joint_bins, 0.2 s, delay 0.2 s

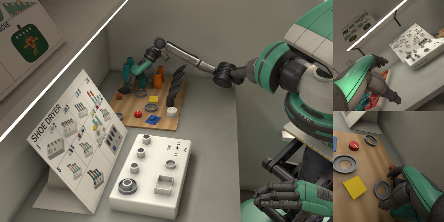R joints 15 56 44 80 62 -85 -28, 445 -664 45, 0 0 -100, 100 -9 0, 72, tips 15 3 124, 24 90 125, 6 91 125, -10 40 66, -21 39 60. L joints 30 56 10 114 101 -57 -29, 553 245 192, 41 -46 -79, -53 59 -62, 96, tips 15 12 123, 21 -106 124, 4 -106 125, -13 -107 122, -28 -104 102. Torso joints 130. Base. Camera 1053 578 806, -43 -72 -54, -86 51 1

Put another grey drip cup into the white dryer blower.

128 127 128 128 128 129 127 192 128 128 128 128 128 128 128 128 128 128 128 128 128 128 128 128 128 128 128 128 128 128 255 128 128 128 128 128 128 128 128 128 128 128 128 128 128 128 128 128 128 128
